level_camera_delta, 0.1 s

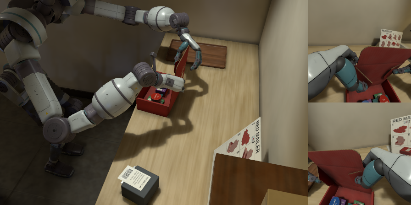R 127 984 1211, 17 72 68, 93 10 -34, 2, tips 21 35 153, 29 58 153, 6 58 153. L 188 984 1378, -31 71 -63, -93 -10 34, 65, tips 22 -6 153, 30 -93 155, 6 -90 154. Base. Camera 1979, 1 67 74, 100 -2 0

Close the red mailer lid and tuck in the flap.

R500501500500500500498t501522494i500486493m501492495 L500500500500500500521t501512499i500491500m500488501 B500500500
